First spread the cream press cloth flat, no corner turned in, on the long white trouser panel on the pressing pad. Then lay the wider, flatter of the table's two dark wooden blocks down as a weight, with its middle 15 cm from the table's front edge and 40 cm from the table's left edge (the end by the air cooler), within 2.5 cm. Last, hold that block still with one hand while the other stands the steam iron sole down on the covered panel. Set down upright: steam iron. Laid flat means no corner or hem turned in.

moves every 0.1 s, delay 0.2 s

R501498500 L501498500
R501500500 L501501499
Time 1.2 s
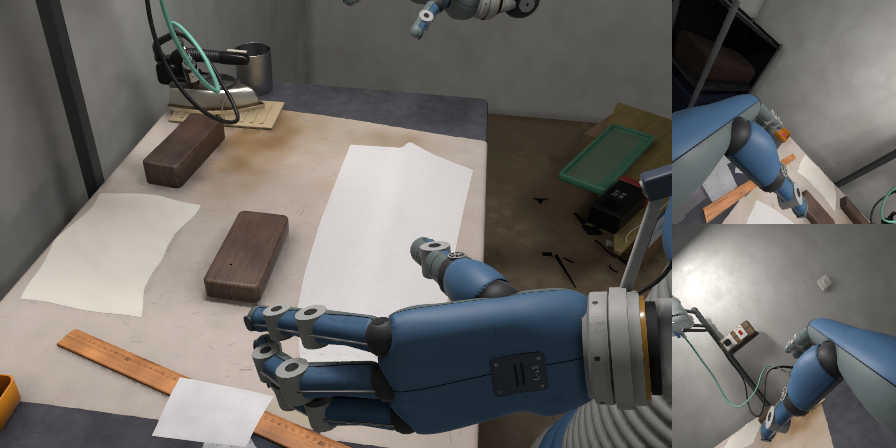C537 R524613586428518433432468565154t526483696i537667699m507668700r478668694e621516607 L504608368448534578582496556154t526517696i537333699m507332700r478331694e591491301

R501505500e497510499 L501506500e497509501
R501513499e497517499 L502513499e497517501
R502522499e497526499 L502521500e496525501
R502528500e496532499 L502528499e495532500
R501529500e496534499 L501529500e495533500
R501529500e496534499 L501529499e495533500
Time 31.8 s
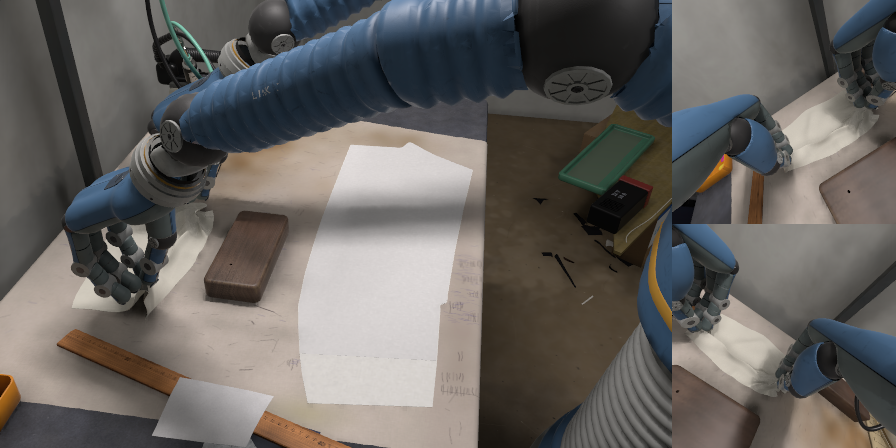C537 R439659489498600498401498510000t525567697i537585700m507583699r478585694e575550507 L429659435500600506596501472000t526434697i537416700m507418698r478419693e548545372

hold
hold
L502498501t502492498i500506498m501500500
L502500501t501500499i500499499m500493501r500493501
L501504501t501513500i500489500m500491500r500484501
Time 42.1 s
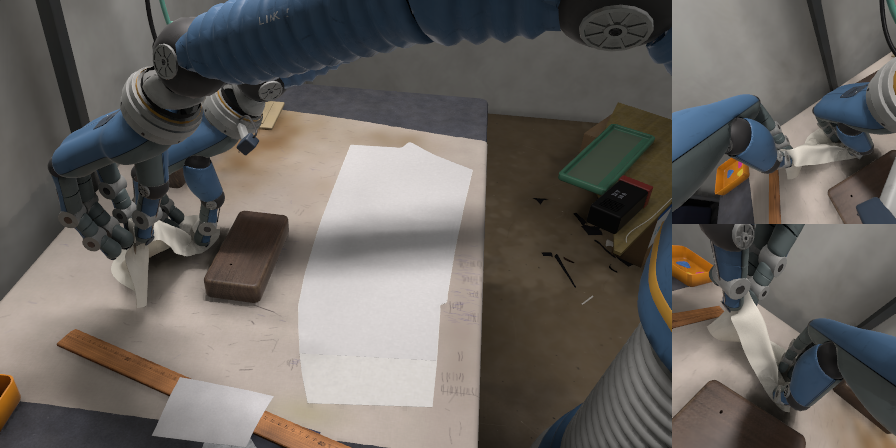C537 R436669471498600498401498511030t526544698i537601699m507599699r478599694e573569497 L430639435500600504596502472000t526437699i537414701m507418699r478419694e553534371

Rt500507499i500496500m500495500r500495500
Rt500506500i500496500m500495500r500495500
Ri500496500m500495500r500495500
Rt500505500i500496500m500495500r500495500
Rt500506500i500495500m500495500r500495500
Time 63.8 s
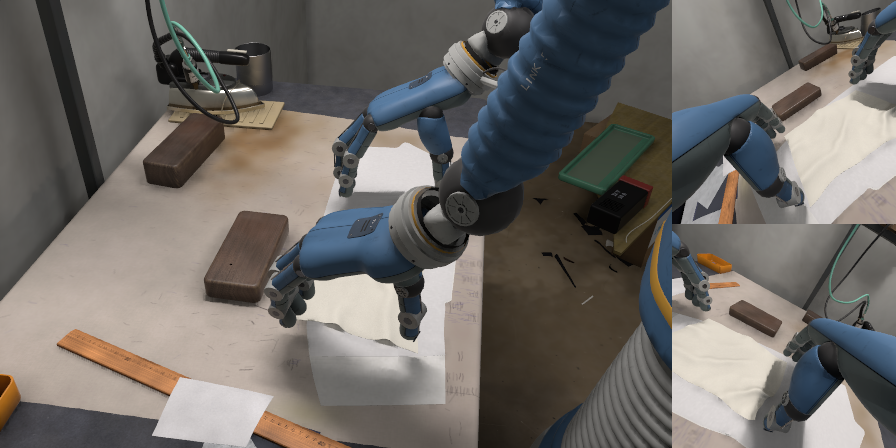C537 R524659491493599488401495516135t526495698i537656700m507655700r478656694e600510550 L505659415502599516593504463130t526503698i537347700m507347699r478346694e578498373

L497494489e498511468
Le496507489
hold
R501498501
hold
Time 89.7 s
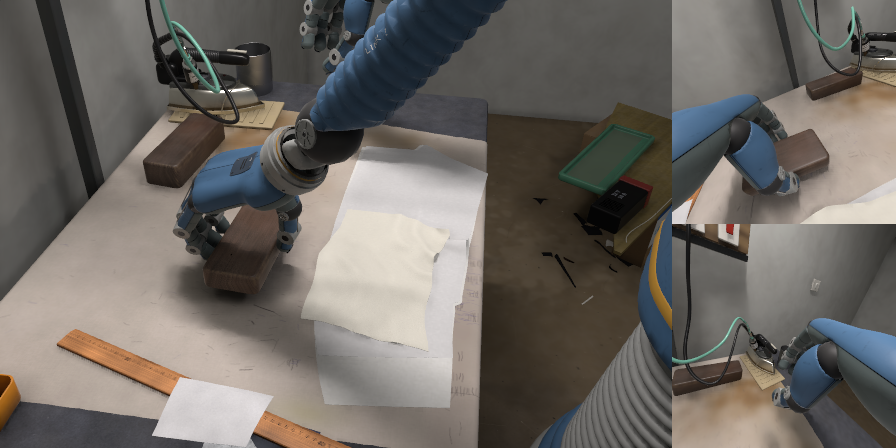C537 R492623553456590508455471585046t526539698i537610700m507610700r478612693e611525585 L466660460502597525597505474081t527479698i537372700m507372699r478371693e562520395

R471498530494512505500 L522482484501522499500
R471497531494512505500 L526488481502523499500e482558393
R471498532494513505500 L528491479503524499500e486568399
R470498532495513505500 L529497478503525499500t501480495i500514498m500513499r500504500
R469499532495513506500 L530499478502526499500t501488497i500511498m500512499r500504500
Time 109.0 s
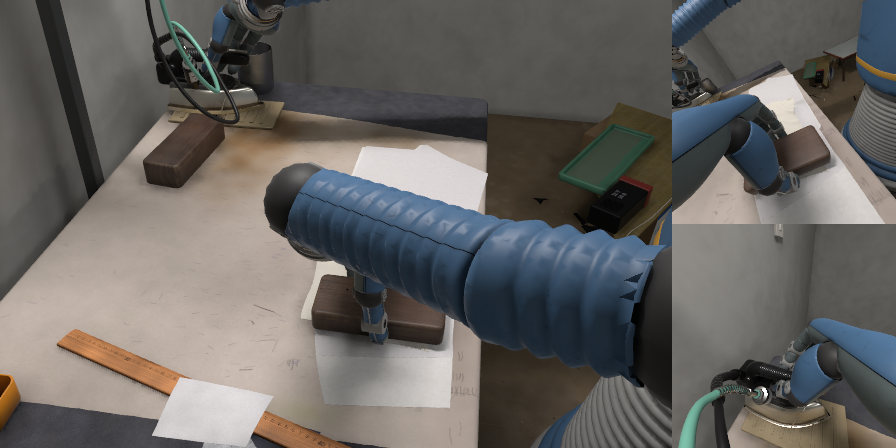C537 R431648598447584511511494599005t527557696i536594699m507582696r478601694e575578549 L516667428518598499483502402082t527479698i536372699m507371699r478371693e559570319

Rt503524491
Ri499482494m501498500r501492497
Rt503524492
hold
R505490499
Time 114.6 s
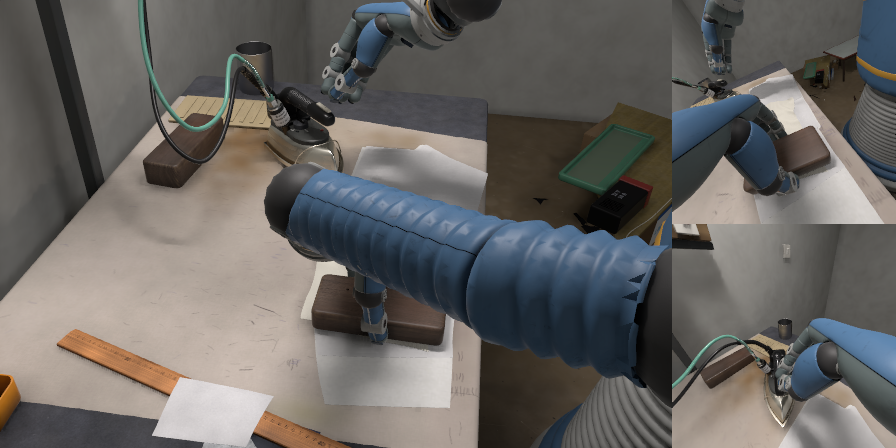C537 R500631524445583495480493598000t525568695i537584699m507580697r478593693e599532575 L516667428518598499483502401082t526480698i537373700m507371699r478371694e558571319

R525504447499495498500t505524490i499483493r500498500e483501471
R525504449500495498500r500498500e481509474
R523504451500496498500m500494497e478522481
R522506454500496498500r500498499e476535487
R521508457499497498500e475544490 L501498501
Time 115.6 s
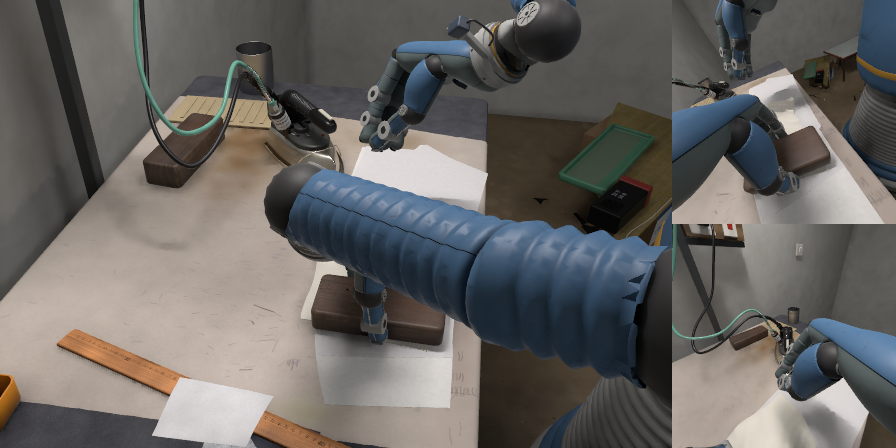C537 R516633485448585490472494596000t525569695i537584699m507580698r478588692e584544558 L516667428518598499483502401082t526480698i537373700m507371699r478371694e558570319

R510509484e489531492
R507507489e493523496
R506505492e495518497
Re497512499
hold
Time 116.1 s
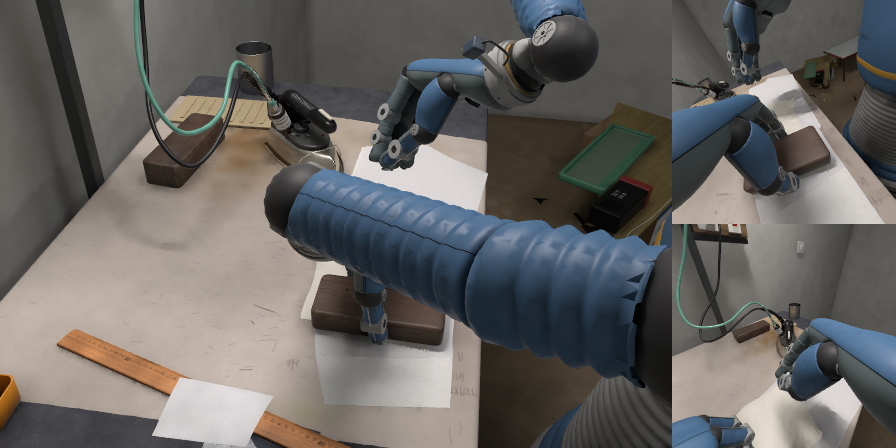C537 R520636477448585490471494596000t525569695i537584699m507580698r478588692e578557553 L516667428518598499483502401082t526480698i537373700m507371699r478371694e558570319

hold
R502500501
hold
hold
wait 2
R501499501
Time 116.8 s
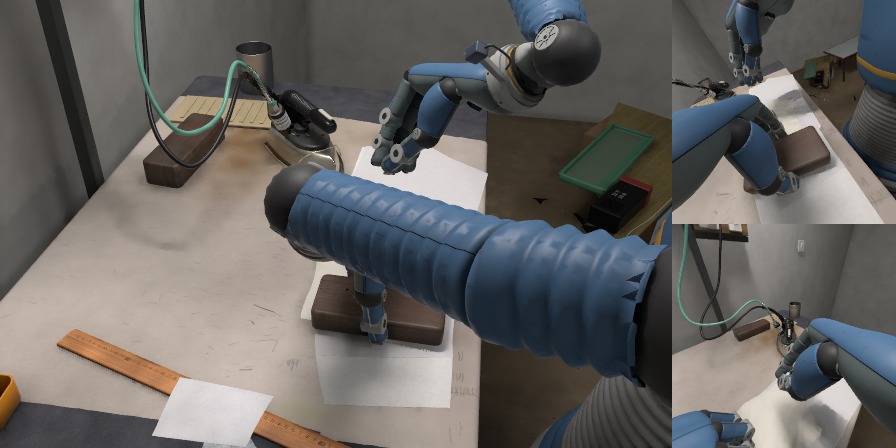C537 R520637476448585489471494595000t525569695i537584699m507580698r478588692e578560553 L516667428518598499483502401082t526480698i537373700m507371699r478371694e558570319

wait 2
R499497506t504520492i499486494m501498498r500502501
R496494511499501500500t503501498i500502499m500509501r500509502
R491490522498503499500t501481502i500516501m499523503r500514501
R487486531498505499500t501473503i500521501m500518502r500517501 Lt501463494r500505499
R482482541497507498500i500519501m500517500e514495530
R479480547497509498500m501509499e515496532
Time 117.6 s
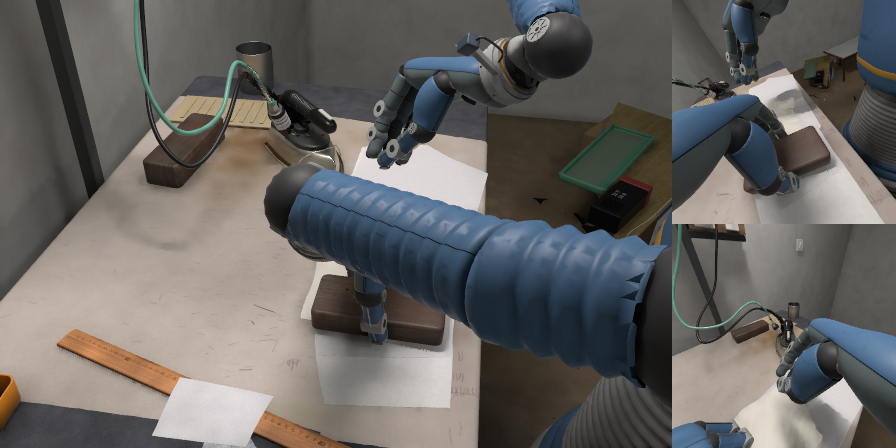C537 R518636481449585489473495596010t526559696i537594699m506596700r478599693e579559555 L516667428518598499483502401082t526480698i537373700m507371699r478371694e558570319

R478481551496511497500m500506500r500502500e516495531
R478483551495513497500e516483523
R477486550494516497500e513484517
R477488550494518496500e510488512
R478491550493520495500e507488506
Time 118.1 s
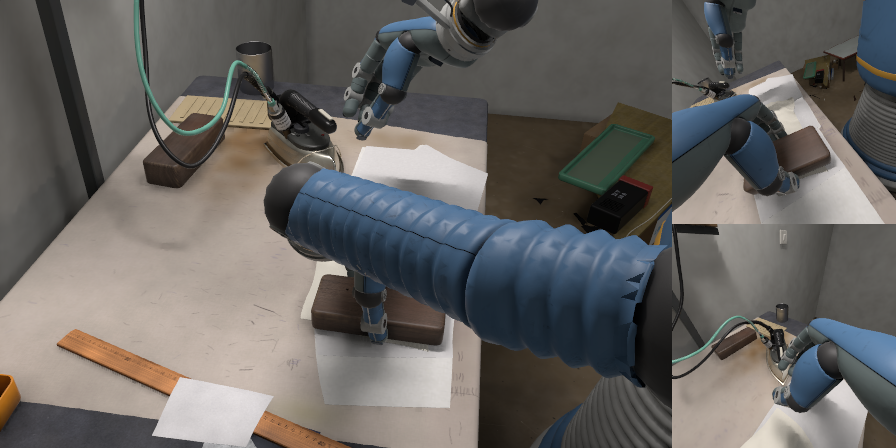C537 R509629500451587491487502599040t526542698i537608700m507607699r478609694e585555568 L516667428518598499483502401082t527480698i537373700m507372699r478371694e558570319

R478493550493521495500e506487503
R478493548493521495500e504484498
R479494547493521496500e501486494
R481495542493521496500e499485489
R483498538493521496500e495490485
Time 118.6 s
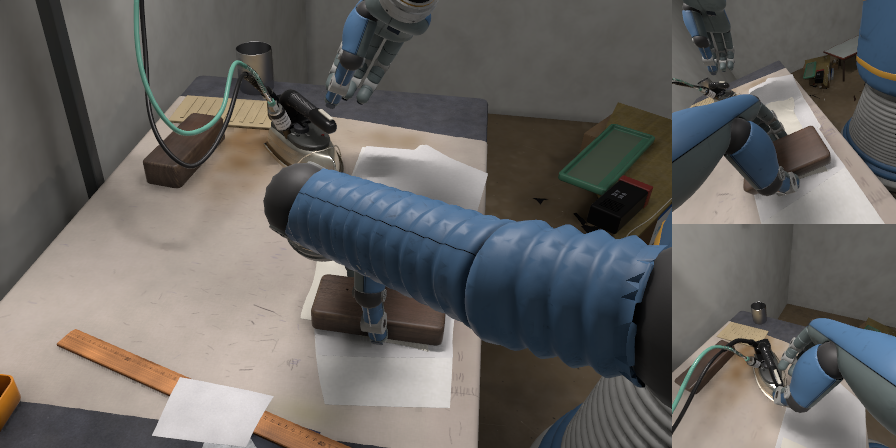C537 R499627521457590495517513598040t526542698i537608700m507607699r478609694e590548572 L516667428518598499483502401082t527480698i537373700m507372699r478371694e558570319

R486500532493521495500e492495482
R487502528493521495500e490497479
R488503525493521495500e488499476
R489504525493521496500e487501475
R490504525493521496500e485504473
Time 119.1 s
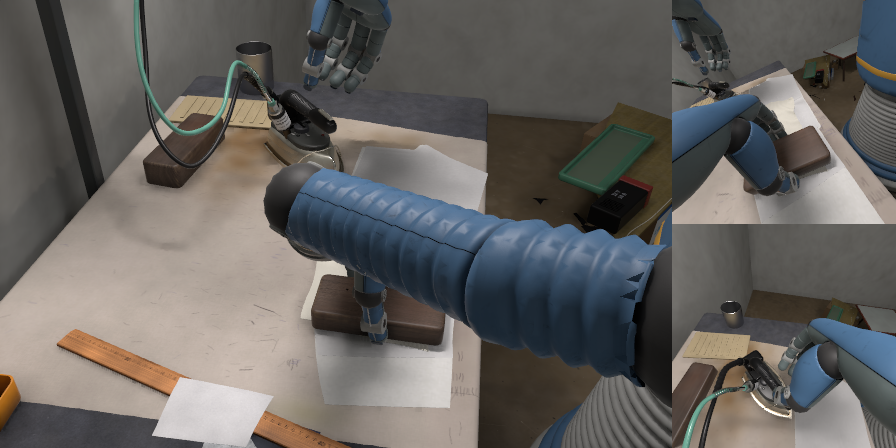C537 R492628535464593497547521585040t526542698i537608700m507607699r478609694e589543568 L516667428518598499483502401082t527480698i537373700m507372699r478371694e558570319

R490504525493521496500e484507471
R489504525493521496500e482513469
R489504524493520496500e480519467
R490504522494519496500e480523464
R492503520495516497500e480525464
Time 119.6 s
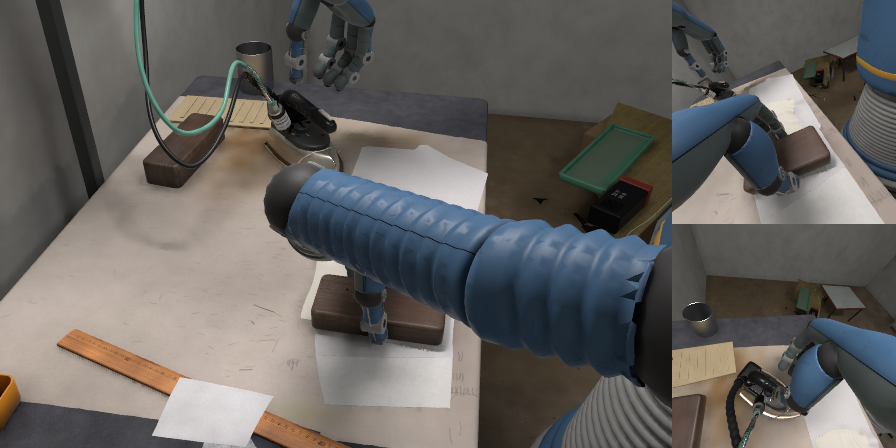C537 R487630546471596497574525563040t526542698i537608700m507607699r478609694e584543558 L516667428518598499483502401082t526480698i537373700m507371699r478371694e558570319

R495502515496512498500e483524468
R498501510498508499500e486522473
R500499506
hold
hold
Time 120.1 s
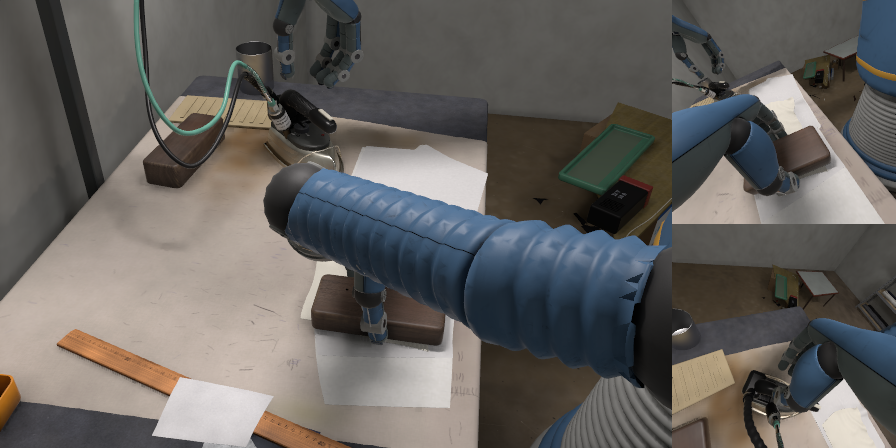C537 R484632552476597494586524545040t526542698i537608700m507607699r478609694e578550548 L516667428518598499483502401082t527480698i537373700m507372699r478371694e559570319

hold
hold
hold
R502503500
R501507499
R499513497
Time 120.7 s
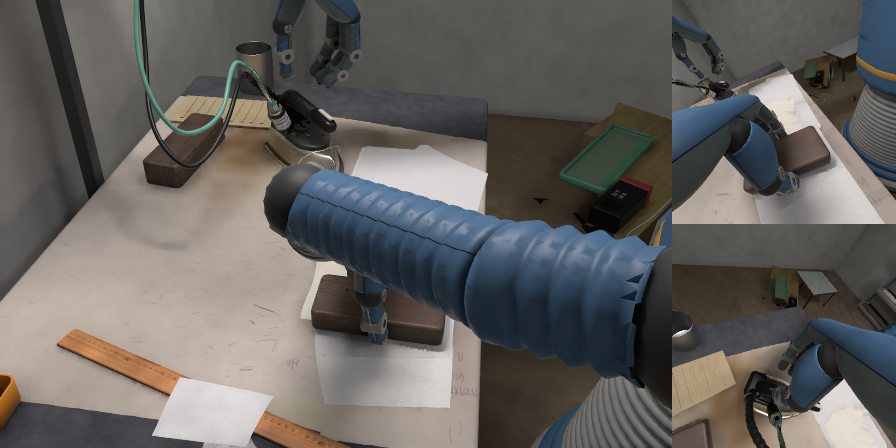C537 R483632553475597495586524545040t526542698i537608700m507607699r478609694e578550547 L516667428518598499483502401082t526480698i537373700m507371699r478371694e559570319

R498517496
R498519496
R498519497
R498520498
R498520500
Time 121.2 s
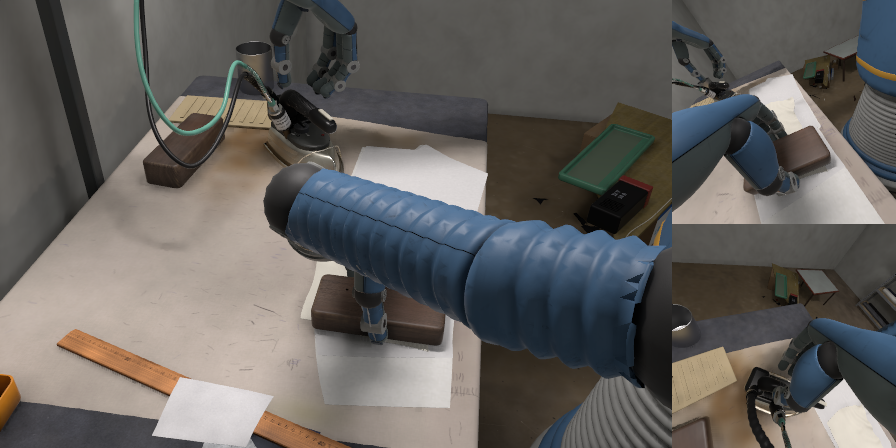C537 R482637551475597495586524544040t526542698i537608700m507607699r478609694e577554544 L516667428518598499483502401082t527480698i537373700m507371699r478371694e559570319

R498520500
R499520500500499501500
R499517499
R501513500
R502507501
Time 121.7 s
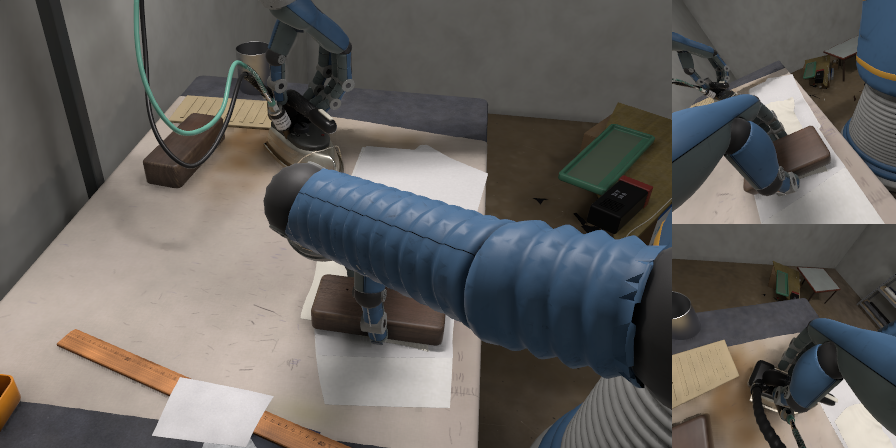C537 R479646550476597495586524545040t526542698i537608700m507607699r478609694e574561541 L516667428518598499483502401082t527480698i537373700m507372699r478371694e559570319

R503502501
hold
hold
Rt500504500i500496500m500496500r500496500
R504499501500500500500t500505500r500495500
Ri500495500m500496500r500495500
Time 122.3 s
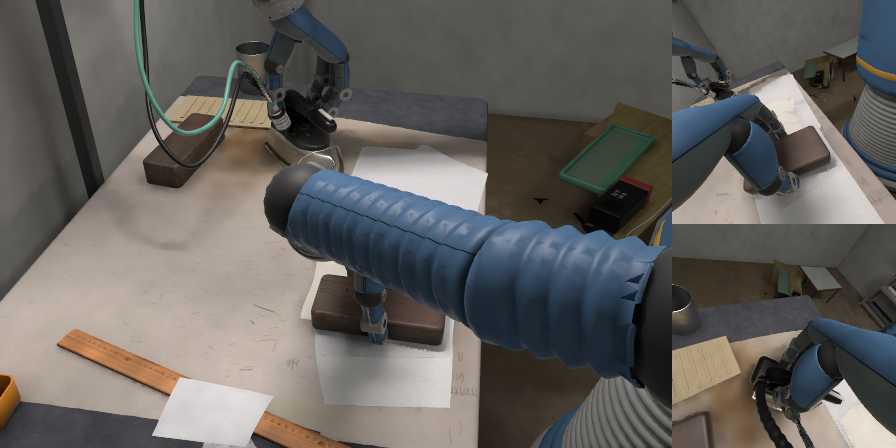C537 R478650550475597495586524545040t526542698i537608700m507607699r478609694e574563540 L516667428518598499483502401082t526480698i537373700m507371699r478371694e559570319

Rt500504500i500495500m500496500r500495500
Ri500495500m500496500r500495500
Rt500503500i500494500m500496500r500495500
Rt500503500i500494500m500496500r500495500
Rt500503500i500499499m500496500r500495500
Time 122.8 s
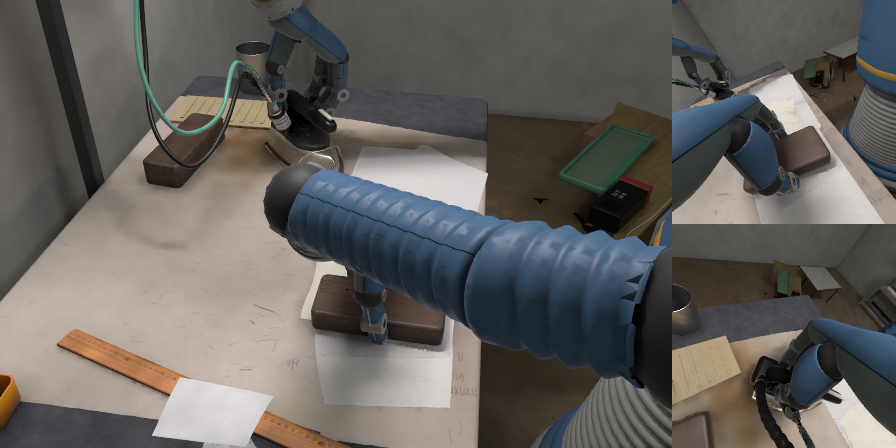C537 R478650550475597495586524545027t527548698i537602700m507601699r478601694e573564539 L516667428518598499483502401082t526480698i537373700m507371699r478371694e559570319

Rt500503500i500499499m500495500r500495500
Rt500499500m500495500r500495500
Ri501500500m500495500r500495500
Rm500495500r500501500
Rm500495500
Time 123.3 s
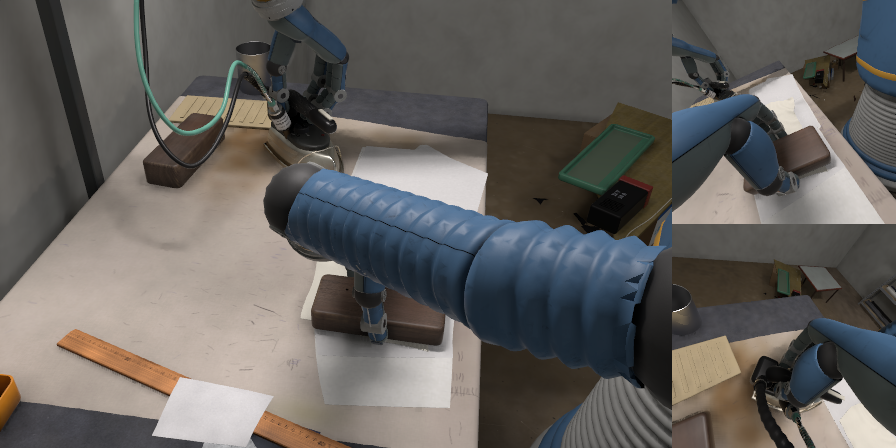C537 R478650550475597495586524545020t527551698i536600700m507593699r478593694e573564539 L516667428518598499483502401082t526480698i537373700m507371699r478371694e559570319

Rm500495500r500501499
Rm500495500
Rt500506499i500496499m500499499
Rt501519495i500489497m501496497r500498499
Rt503531490i499483494m501492495r500496499
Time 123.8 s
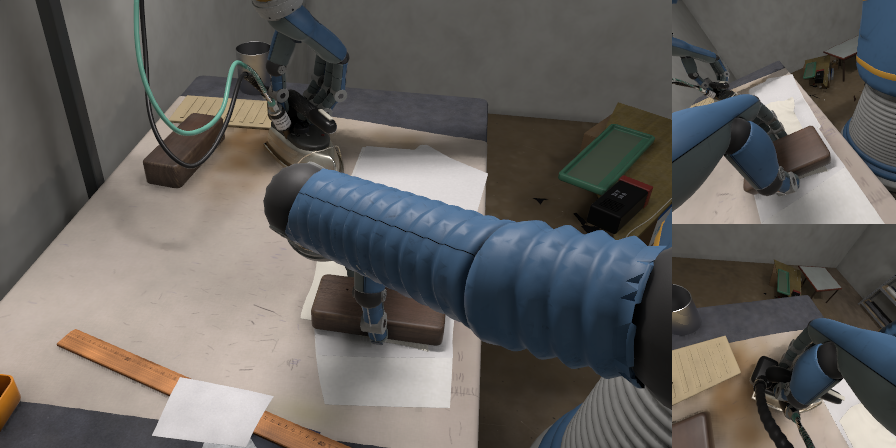C537 R479650550476597495586524545018t527550698i537600700m507587700r478594694e573564539 L516667428518598499483502401082t526480698i537373700m507372699r478371694e559570319

Rt503532489i499482494m501490495
Rt503531489i500482494r501496499
Rr501496499
Rm500489495
Rt501526490r500497499
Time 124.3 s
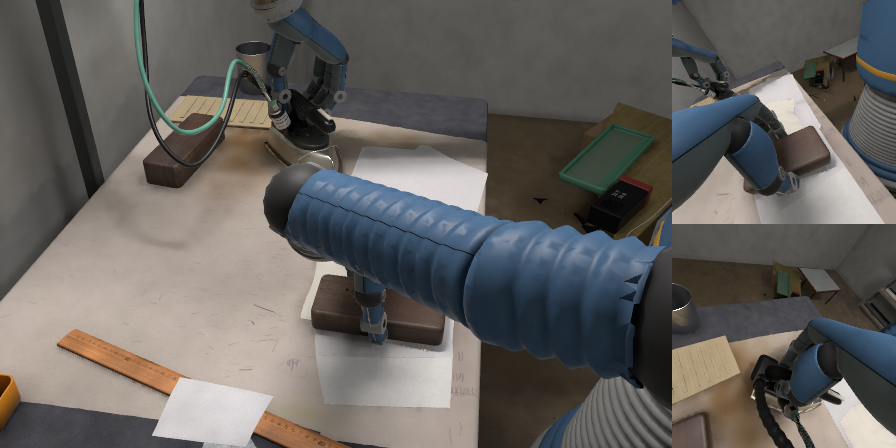C537 R479651550477597495586523545009t527557697i536596698m508588699r478590693e573565538 L516667428518598499483502401082t527480698i537373700m507371699r478371694e559570319

hold
hold
hold
R504495501t497525490m501488494
R504492501
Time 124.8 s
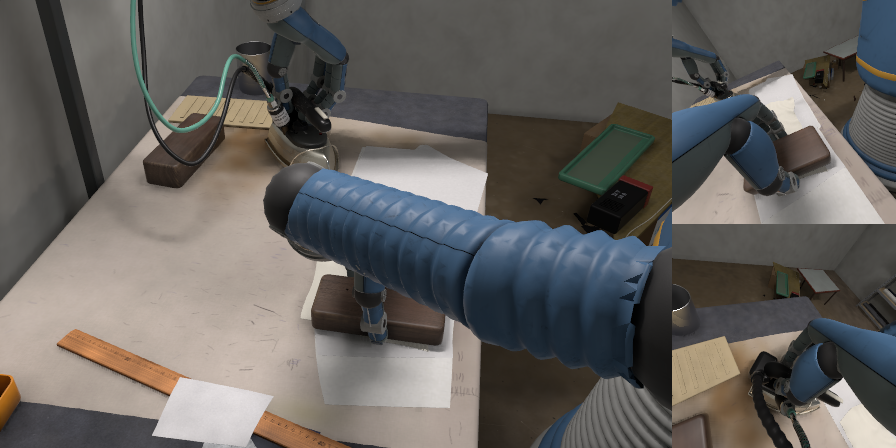C537 R479651550477597496587522545006t531559696i536595698m507588699r478588692e573566537 L516667428518598499483502401082t527480698i537373700m507372699r478371694e559570319

R503488501
R503484501
R503479500t496523491r500497499
R504475500
R506472499t499522491m501491495r500495498
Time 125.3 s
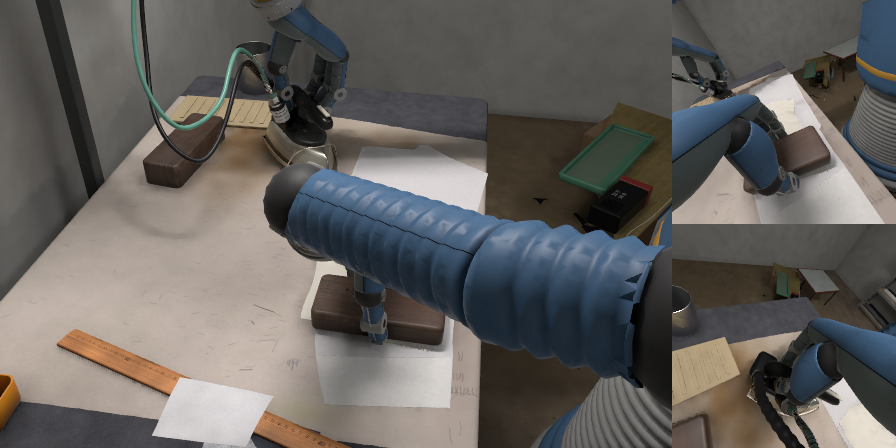C537 R479649551477597496586522545003t531562695i536594698m507588699r478591693e573564538 L516667428518598499483502401082t527480698i537373700m507372699r478371693e559570319

R508469497
R509462496
R510464495
R509469496
R509478497
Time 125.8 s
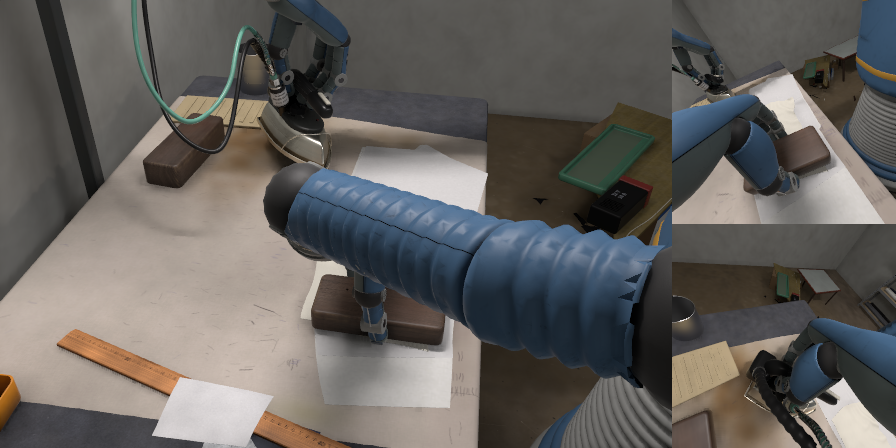C537 R479640549475597496586524545000t531564694i537593698m508587699r477592694e575557540 L516667428518598499483502401082t527480698i537373700m507372699r478371693e559570319

hold
hold
hold
hold
R505492501498500500500
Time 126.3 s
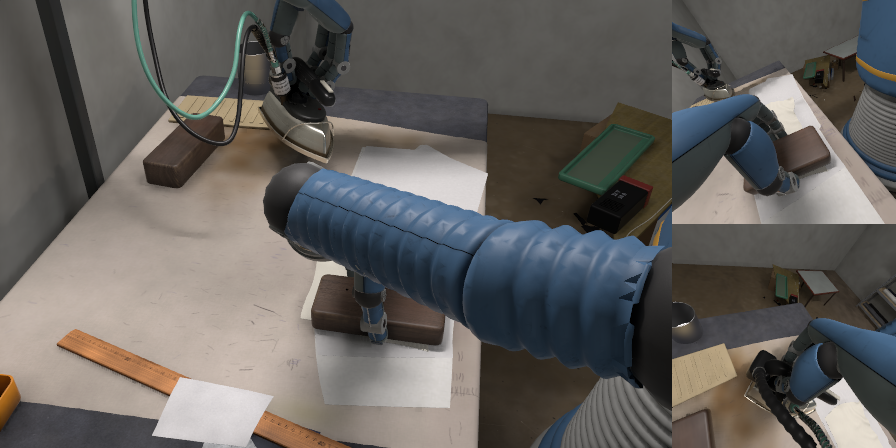C537 R480635548475597496586524545000t531564694i537593698m508587699r477592694e576553540 L516667428518598499483502401082t527480698i537373700m507372699r478371693e559570319

hold
hold
Re494518491
R506493500499500501500
R507493498
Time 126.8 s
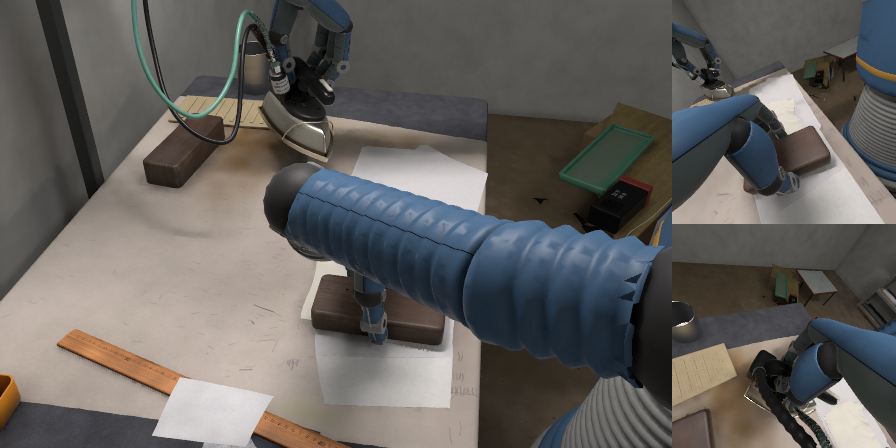C537 R480635548476597495586524545000t531564694i537593698m508587699r477592694e576553539 L516667428518598499483502401082t527480698i537373700m507372699r478371693e559570319

R509493495
R511492488499499500500
R513491481499498499500e496499485
R516491472499497499500e497491480
R519491464499497498500e499485475
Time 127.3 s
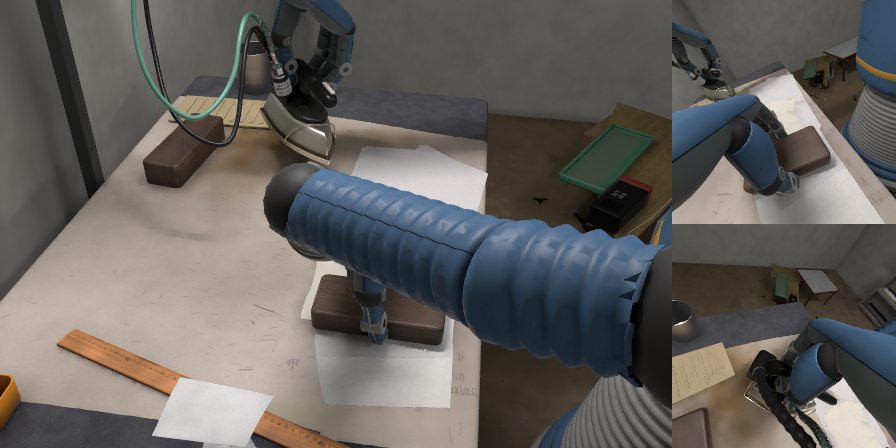C537 R481635546475597495586524545000t531564694i537593698m508587699r477592694e576552543 L516667428518598499483502401082t527480698i537373700m507372699r478371693e559570319

R524490457499497498500e499479470
R527490453499497497500e500476463
R528490451499496497500e500476456
R528491450499496496500e500479450
R528490450500496496500e500484449
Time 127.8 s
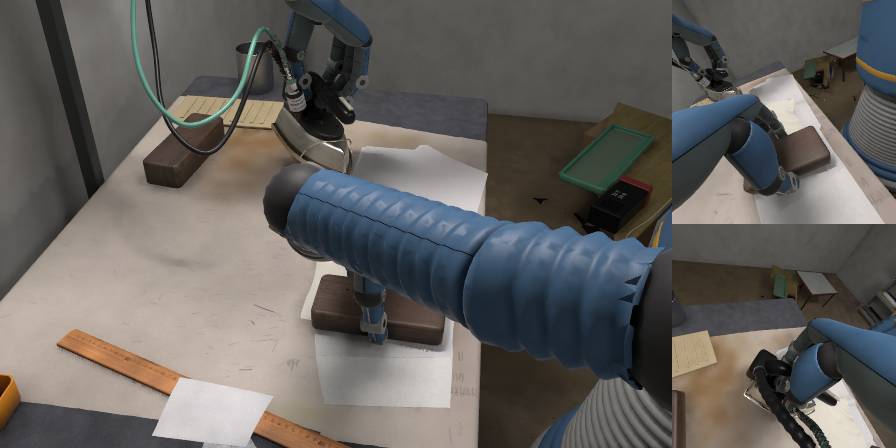C537 R489635529477597495584522549000t531565694i537593698m508587699r477592694e580539536 L516667428518598499483502401082t527480698i537373700m507372699r478371693e559570319

R528491451500496496500
R527491451500496497500
R527493452500496497500
R526495454500496497500
R525497456499496496500
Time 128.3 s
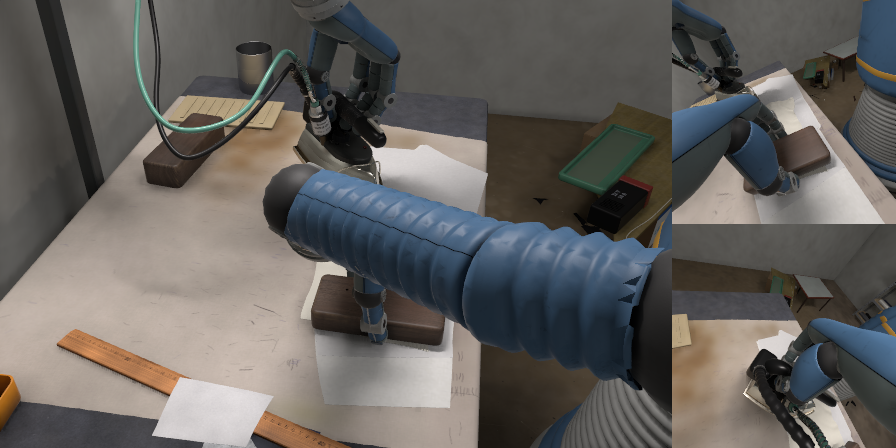C537 R500634508481598495582519554000t532565694i537593698m508587699r477592694e584526519 L516667428518598499483502401082t527480698i537373700m507372699r478371693e559570319

R523500460
R521503463499498497500e494511471
R518505468499498498500e495511469
R516505472e496511470
R514504477499498499500e496510475
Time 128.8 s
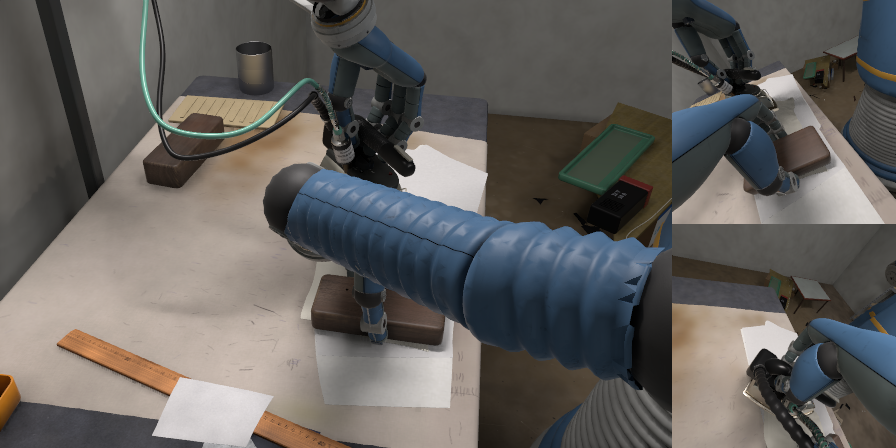C537 R509637490484599495581516557000t532565694i537593698m508587699r477592694e586523508 L516667428518598499483502401082t527480698i537373700m507372699r478371693e558570319

R512502482e495510479
R510500488e494511484
R507498492e493511489
Re494511493
R503493499500498500500
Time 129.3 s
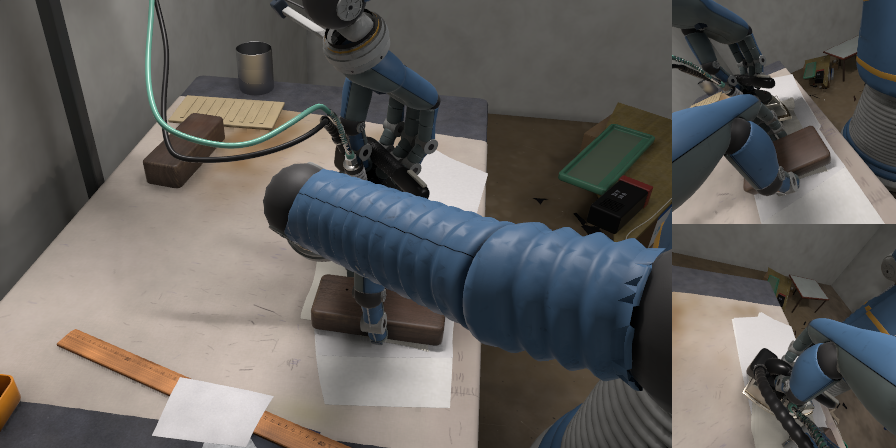C537 R514642481485599495581515557000t532565694i537593698m508587699r477592694e588523498 L516667428518598499483502401082t527480698i537373700m507372699r478371693e558570319

hold
R503492501500498499500
hold
hold
hold
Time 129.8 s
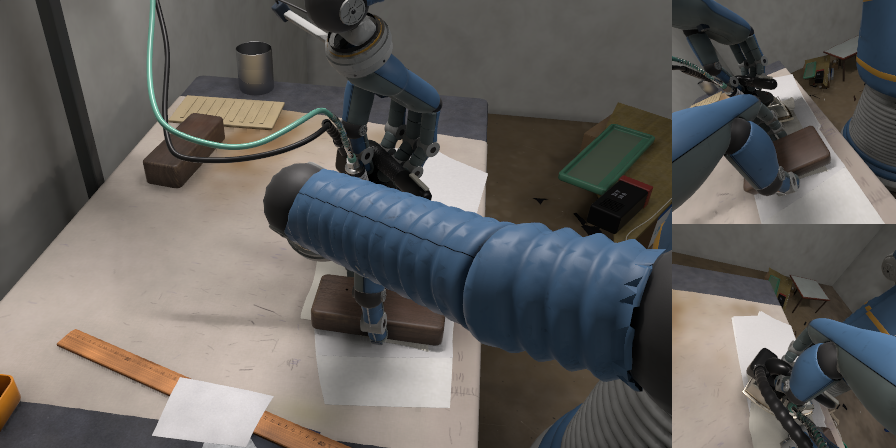C537 R514642480486599495580515558000t532565694i537593698m508587699r477592694e588523497 L516667428518598499483502401082t526480698i537373700m507372699r478371693e559570319

R502495500
R503497500
R503501499
R504505499
R504507499
R504507500
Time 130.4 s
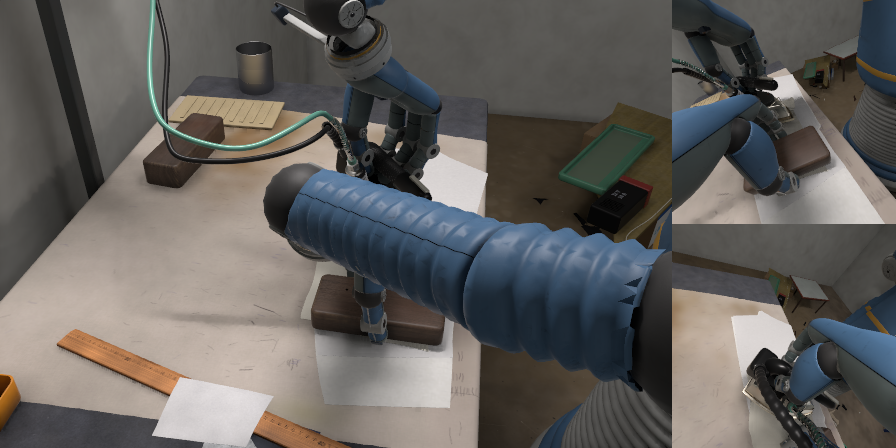C537 R514643480486599495580515558000t533565694i537593698m508587699r477592694e588524497 L516667428518598499483502401082t527480698i537373700m507372699r478371693e559571319

R503505500
R502502501
R502499501
R502497501
hold
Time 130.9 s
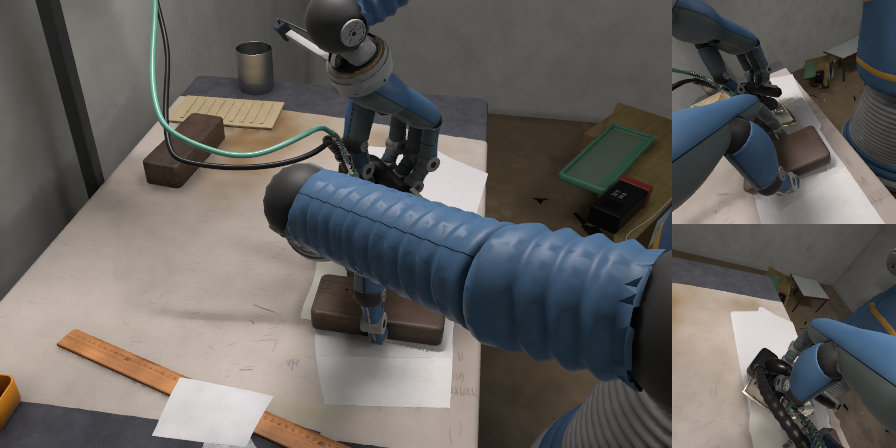C537 R515649479486599494580515558000t533565694i537593698m508587698r477591694e587526496 L516667428518598499483502401082t526480698i537373700m507372699r478371693e559570319

hold
hold
Rt498514495i500493498m500497499r500501500
Rt499500500i499507500m501507500r501507499
Rt499500500r502507499
R503495501t499500500i498507500m502507500r503507499
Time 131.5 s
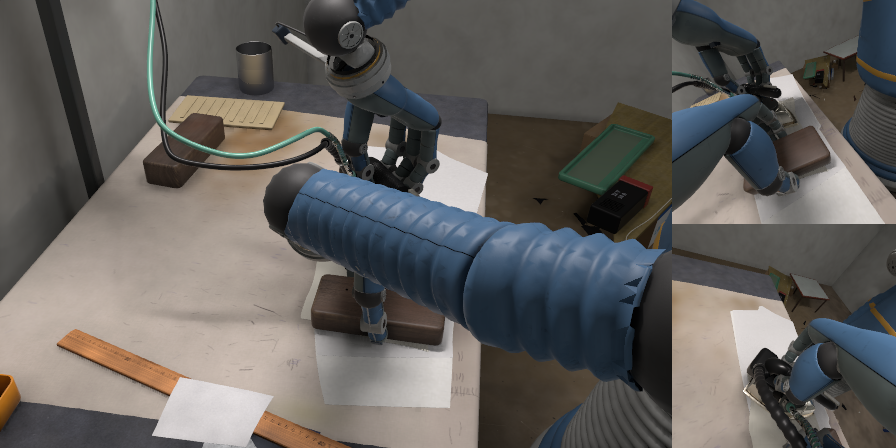C537 R515650479487599494580514558000t534565694i537593698m507587698r478591694e586527496 L516667428518598499483502401082t526480698i537373700m507372699r478371693e558571319

Ri497507499m502507499r503507499
Ri498507499m502507499r500508500
Ri500507499m500507499r498510501
Ri503507499m499507499r497511501
Ri504507499m498508499r498511501
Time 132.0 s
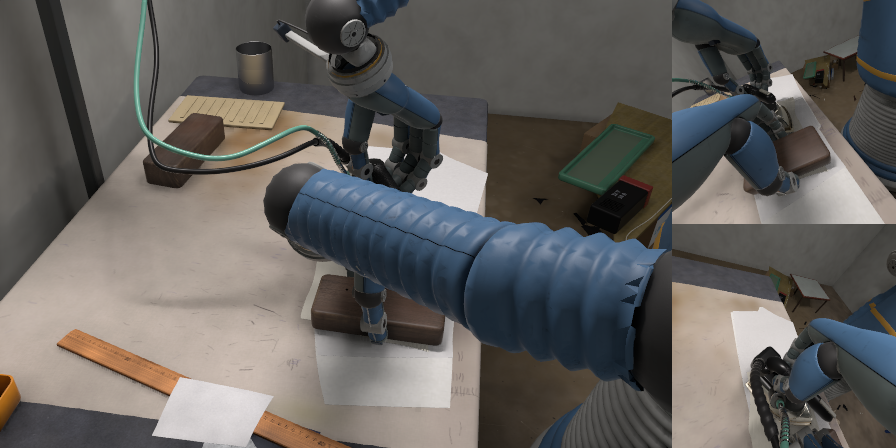C537 R515649479486599494580514558014t536564695i533607698m510600698r481603692e586527496 L516667428518598499483502401082t526480698i537373700m507372699r478371693e558571319

Ri502509500m499509501r499511501
Ri502511501m499511501r499511500
Ri502513501m500511501r499509500
Ri502514502m500510501
Ri502515501m500511500
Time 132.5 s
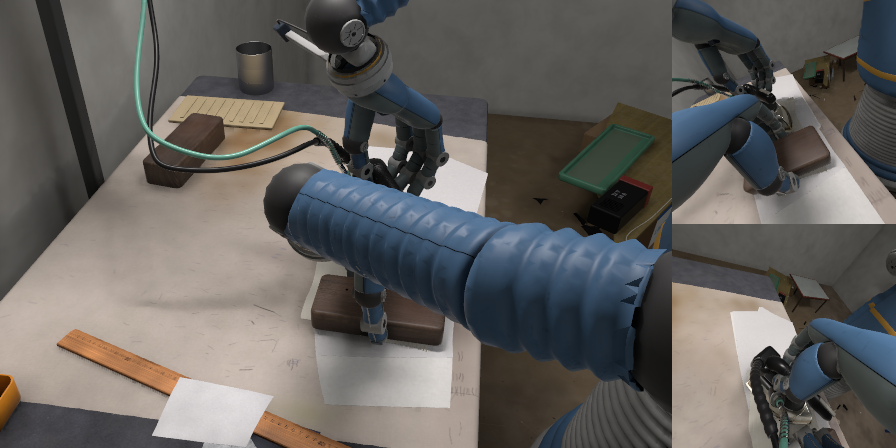C537 R515649479486599494580514558025t537566694i535617697m508615698r477623694e586527496 L516667428518598499483502401082t526480698i537373700m507372699r478371693e558571319

Ri502513500
Ri502510499
R501498501
R501496500i498504497
R500494501i496506497
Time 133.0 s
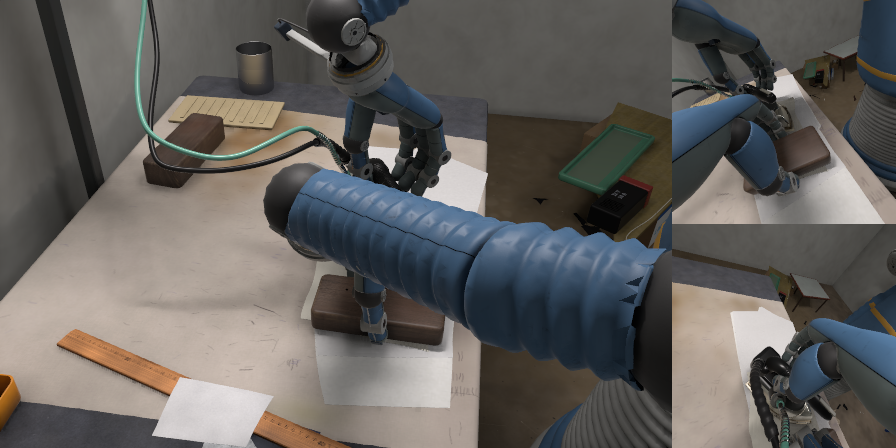C537 R515649480486599494580515558042t536564695i537637697m508628698r477626694e587526496 L516667428518598499483502401082t526480698i537373700m507372699r478371693e558571319

R499490502i497503498
R498492502501501500500i500499500
R499489502i502497501
R500485503i502497502
R501478504i502493502
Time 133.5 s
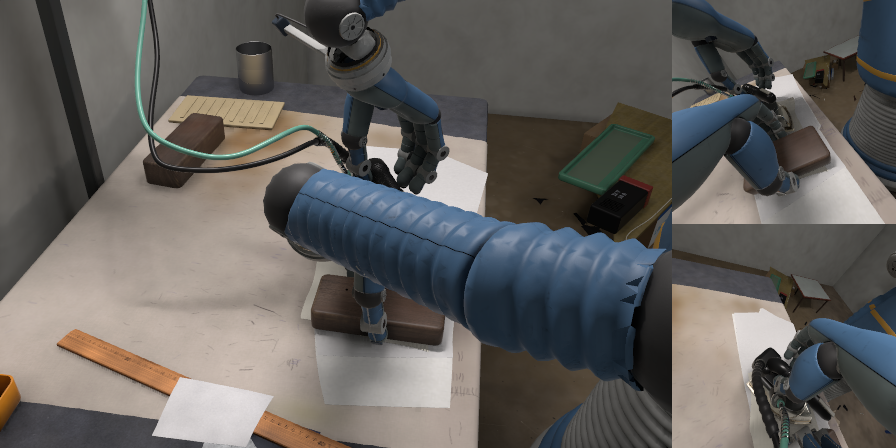C537 R514647480486599494580515558045t534565695i534642694m508628698r477626694e587526496 L516667428518598499483502401082t526480698i537373700m507372699r478371693e558571319

R504470505i502492502
R508465504i501494502
R512460507500498501500i500500502m499501501r501500500e510480505
R516459512501497501500e513475508
R518460524501493502500i500502501r501501500e519468513
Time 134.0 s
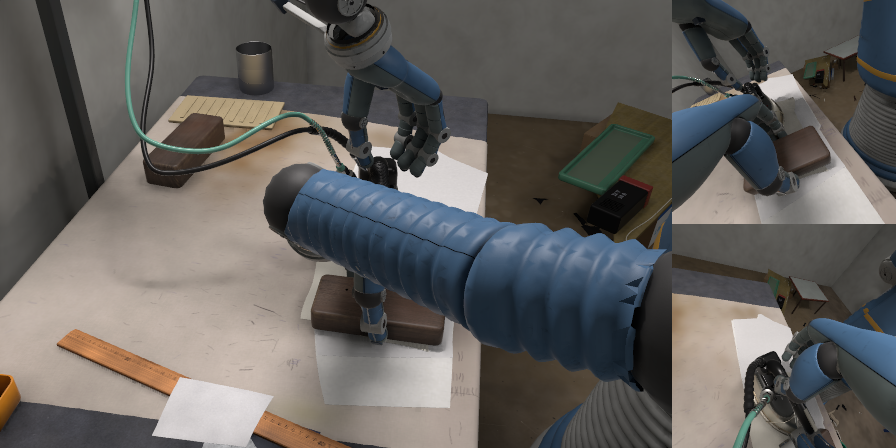C537 R514638481486599495580515558041t533565694i537635697m508628698r477626694e590521496 L516667428518598499483502401081t526480698i537373700m507372699r478371693e558571319

R521465537502489503500i500501501e525463518
R523469548503485504500e531460524
R524471554503483505500m500501500e535460527
R524471557504483505500e537462528
R524471558504483505500e539465529
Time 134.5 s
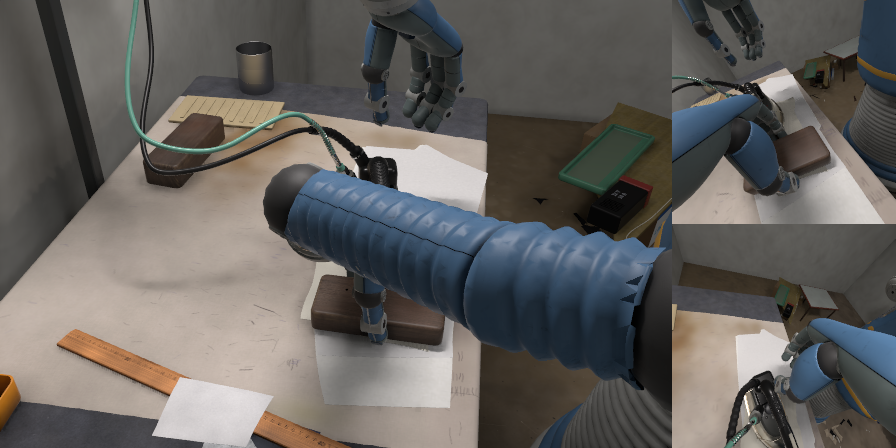C537 R521623492481598495572517567043t533565694i537638699m507629699r478627693e602503503 L516667428518598499483503401081t526480698i537373700m507372699r478371693e558570319

R522475551504485504500e534472525
R518480541504488503500e525481520
R512487527503493502500
hold
hold
